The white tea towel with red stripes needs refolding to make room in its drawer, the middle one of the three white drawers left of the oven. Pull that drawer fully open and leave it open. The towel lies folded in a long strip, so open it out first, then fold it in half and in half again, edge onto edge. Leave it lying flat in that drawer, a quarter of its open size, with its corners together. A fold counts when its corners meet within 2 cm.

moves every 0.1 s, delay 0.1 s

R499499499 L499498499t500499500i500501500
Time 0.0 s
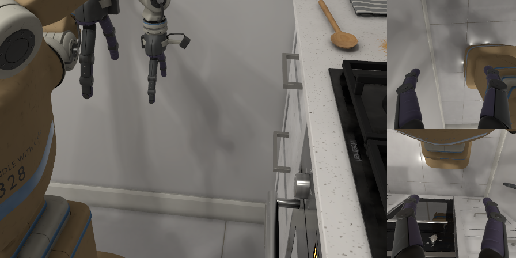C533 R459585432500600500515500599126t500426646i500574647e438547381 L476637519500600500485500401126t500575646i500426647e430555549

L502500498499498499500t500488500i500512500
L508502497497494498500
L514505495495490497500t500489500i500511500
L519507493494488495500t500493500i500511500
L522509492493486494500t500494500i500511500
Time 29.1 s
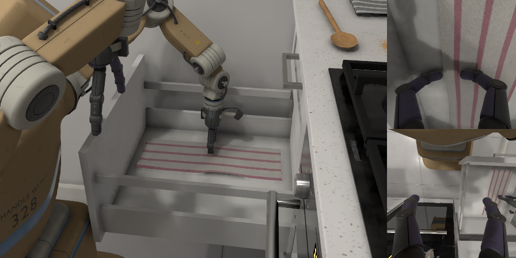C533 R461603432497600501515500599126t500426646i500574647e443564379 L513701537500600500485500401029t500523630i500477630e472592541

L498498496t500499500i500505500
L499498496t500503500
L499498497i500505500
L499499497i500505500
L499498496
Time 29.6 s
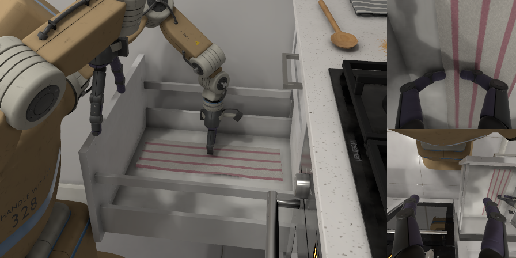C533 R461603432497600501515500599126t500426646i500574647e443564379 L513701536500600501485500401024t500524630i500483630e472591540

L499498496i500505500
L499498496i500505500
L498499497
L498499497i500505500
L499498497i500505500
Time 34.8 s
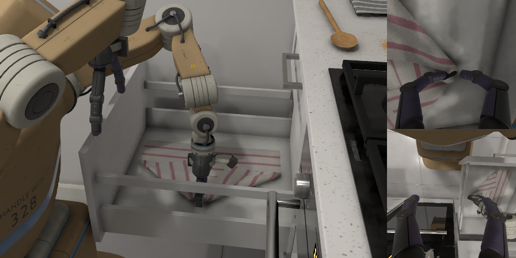C533 R461603432497600501515500599126t500426646i500574647e443563380 L504698474498600491485491401029t500525631i500479631e486599523

hold
Lt500500499
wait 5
L500497500
L500491501
L501484503
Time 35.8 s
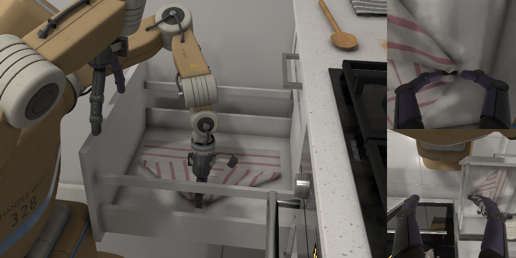C533 R461603432497600501515500599126t500426646i500574647e443563380 L504697474498600491485491401034t500526630i500475631e486599523

L505478509501501499500
L509477518502503499500
L516485530502505500500
L521495539503506500500
L524500544503507499500e495505511
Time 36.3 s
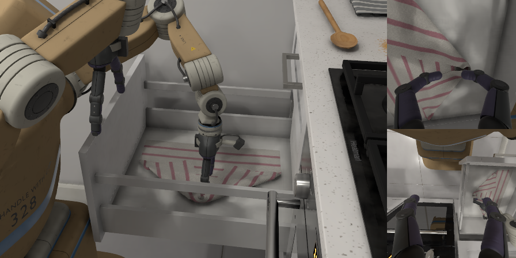C533 R461603432497600501515500599126t500426646i500574647e443563380 L510689484498600493480493402034t500526630i500475631e482593527

L524500543503507499500e497507509
L523501543504507499500
L523502542504507498500
L518509533503505499500
L512516523503503499500
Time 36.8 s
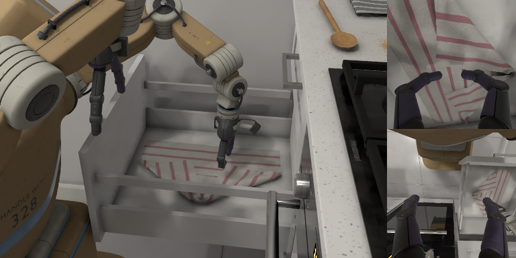C533 R461603432497600501515500599126t500426646i500574647e443564380 L523691508499600498468498405034t500526630i500475631e480595532

L506516512502502499500
L502512506
L500506502
hold
hold
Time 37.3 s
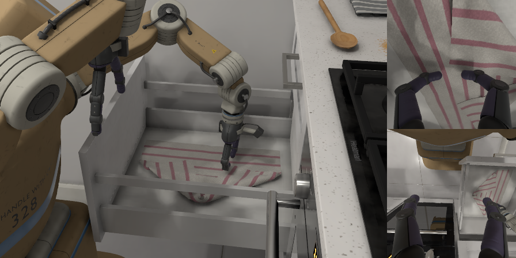C533 R461603432497600501515500599126t500426646i500574647e443564380 L525698513499600500466500406034t500526630i500475631e482599532

hold
L499504498
L498510497
L498507497
hold
hold
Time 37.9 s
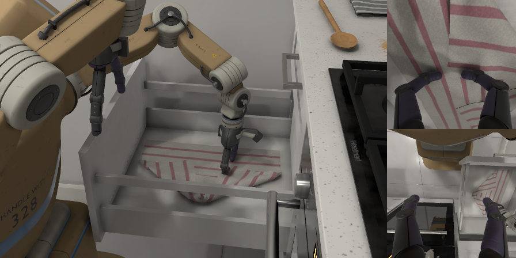C533 R461603432497600501515500599126t500426646i500574647e443564380 L525701512499600500466500406034t500526630i500475631e482601531

hold
L499499500
hold
L499499500
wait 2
L499499498t500495500i500505500
L498499497
L498499497i500505500
L498498497t500498500i500505500
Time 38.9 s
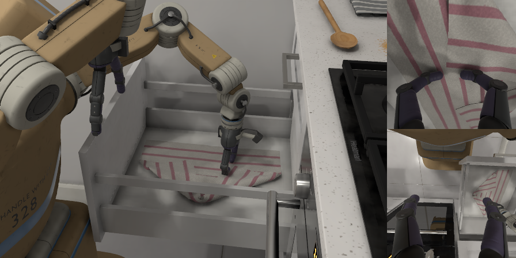C533 R461603432497600501515500599126t500426646i500574647e443564380 L525701511500600500466500406028t500522630i500478631e483601531

L498498496t500498500i500505500
L498499496i500505500
L498499496t500497501i500505500
L498498497t500497501i500505500
L498498497t500497501i500505500
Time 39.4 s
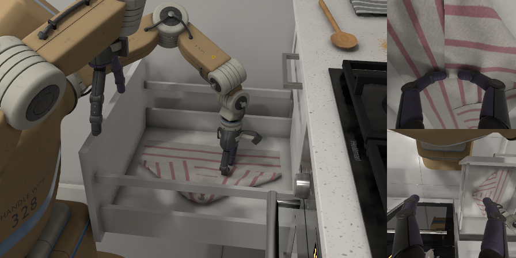C533 R461603432497600501515500599126t500426646i500574647e443564380 L524701510500600500466500406017t500519629i500484631e483600531

L498499496t500497500i500505500
L498499496t500497500i500505500
L498498497t500497500i500505500
L498498498t500497501i500505500
Lt500496500i500506499
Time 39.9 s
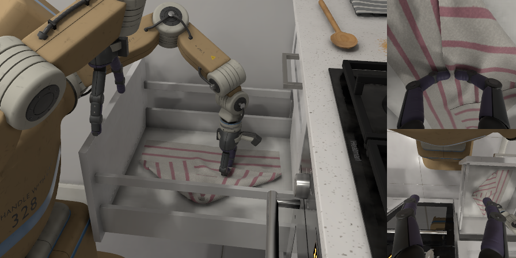C533 R461603432497600501515500599126t500426646i500574647e443564380 L524701508500600500466500406007t500514630i500490631e483600530

Lt500496500i500506499
Lt500496500i500505500
Lt500501500i500503500
Lt500498498i500505497
L500499500t500495497i500508495
L500492498500499500500t500493496i500510493
L500484497500496500500t500493497i500509494
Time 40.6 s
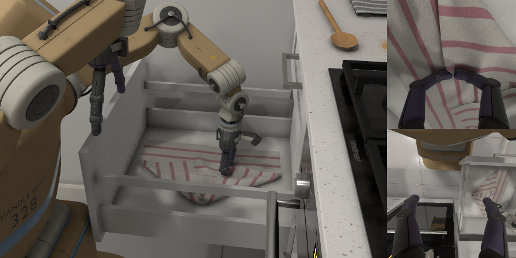C533 R461603432497600501515500599126t500426646i500574647e443564380 L524701508500600500466500406001t500512630i500495631e483600530

L502475494500492499500e499494497
L504470491500488499500
L504472490500485499500
L505475489500483498500
L506479487500482498500
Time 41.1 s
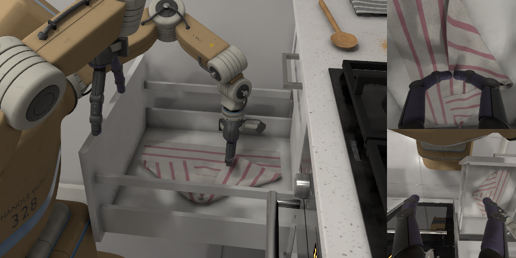C533 R461603432497600501515500599126t500426646i500574647e443564380 L525690505501600500482500402000t500511630i500494631e481595529

L506481486499481499500
L507483484499482499500
L507485484499483499500
L508486481498482498500
L509488480497482497500
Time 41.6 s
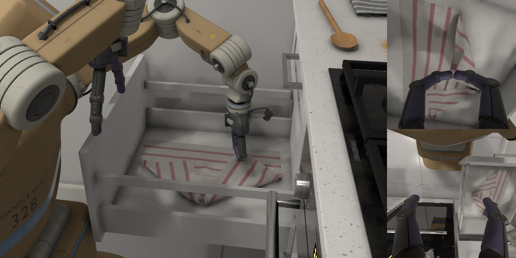C533 R461603432497600501515500599126t500426646i500574647e443564380 L529680497504600499516499401000t500511630i500494631e483591524

L510491480496484494500
L509493480495485493500
L509495479493485492500e502508503
L510497479492486492500e502510506
L509500480492486492500e502510505
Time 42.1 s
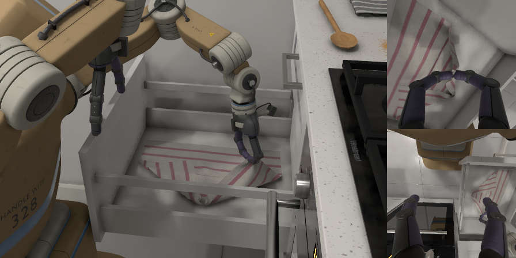C533 R461603432497600501515500599126t500426646i500574647e443564380 L535676486515599493545487411000t500511630i500494631e483592523

L509502480491486492500e503512503
L509505480490486494500
L509506479489486495500
L509509480490486496500
L508512482490486497500
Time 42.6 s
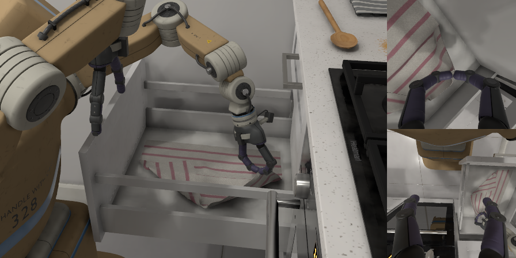C533 R461603432497600501515500599126t500426646i500574647e443564380 L541679475529594483564467430000t500511630i500494631e485597525

L508515483489486498500
L507515484490486498500
L506513487492488498500
L504508491494492499500
L501503496
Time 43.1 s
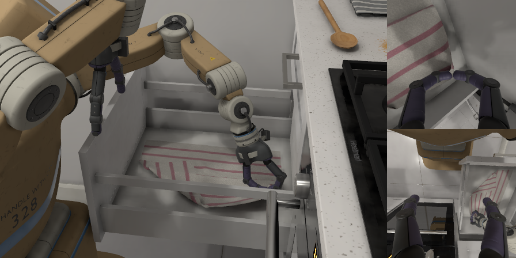C533 R461603432497600501515500599126t500426646i500574647e443564380 L546687466538589475577455455000t500511630i500494631e487605524

hold
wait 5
Lt500496497i500507495
Lt500503499i500497498
Lt500512500i500485499
Lt500515502i500481500
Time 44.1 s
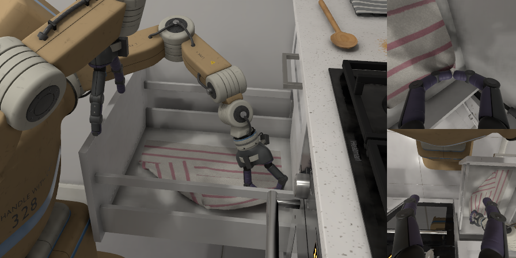C533 R461603432497600501515500599126t500426646i500574647e443564380 L547688465539588474578453459001t500511630i500494631e488607524

Li500483501
Lt500506501
Li500496500
Li500499500
Lt500499499
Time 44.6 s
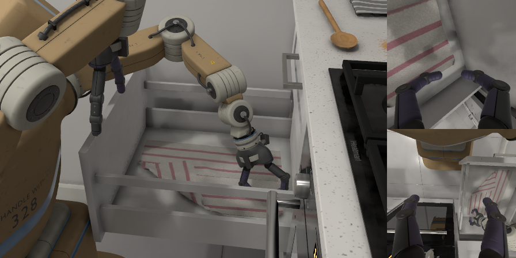C533 R461603432497600501515500599126t500426646i500574647e443564380 L547688465539588474578453459035t500526631i500475631e488607524

Lt500499499
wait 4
L499494500500499500500
L498487501499497500500
L494481504499494501500
L490478508499490503500
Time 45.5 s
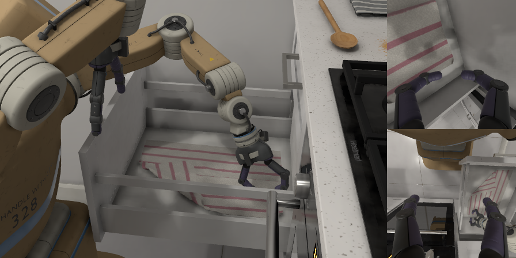C533 R461603432497600501515500599126t500426646i500574647e443564380 L546685466540588474579453461034t500525630i500475631e487605524

L488481511498486504500e496495507
L499498500500500500500e501502499
L504505495
hold
hold
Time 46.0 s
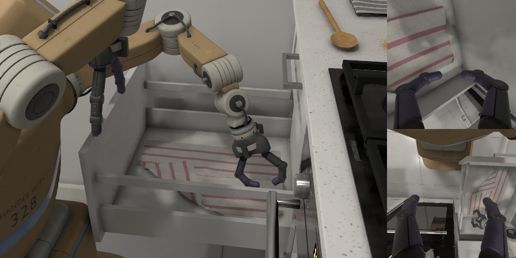C533 R461603432497600501515500599126t500426646i500574647e443564380 L545682467539589476583454467034t500525630i500475631e486603526

hold
L499498500500499500500
R500499499 L496499503500496501500
R501499498 L492499506499492502500
R501499498500500501500e501502498 L489500510498488503500
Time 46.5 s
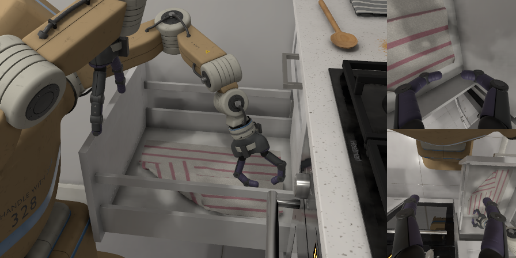C533 R461603432497600501515500599126t500426646i500574647e443564380 L543682468540589478584455470034t500525630i500475631e486603526

R502499498e501502498 L486500513498484503500
R502499498 L485501514498483504500
R501499498 L486500513498483504500
R501499498500500501500 L485501514498483505500
R502499498 L485501514498483505500
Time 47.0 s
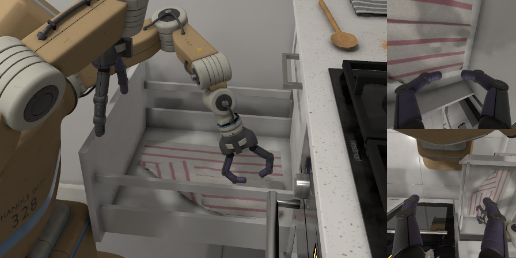C533 R463603431496600501515500599126t500426646i500574647e443564379 L536683475539591485592460499034t500525630i500475631e484603530

R502499498 L485501514498483504500
R501499498501500501500 L485501514498483504500
R501499498 L485501514498483505500
R502499498 L486501513498483505500
R502499498500500500500 L485501513498483504500
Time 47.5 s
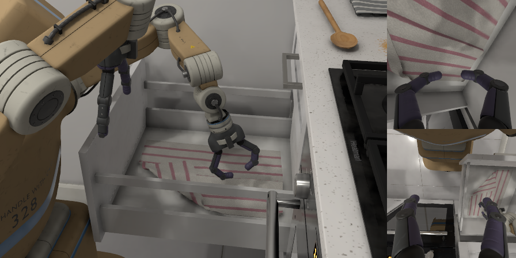C533 R464603430494600501515500599126t500426646i500574647e444565378 L529684484535593493590469530034t500525630i500475631e482602533

R501499498 L485501514498483504500e497497502
R501499498500500501500 L486501514498483505500e496494504
R502499498 L486500514498483505500e496495503
R502499498 L486501514498483504500e496496503
R501499498 L485501514498483505500e495496506
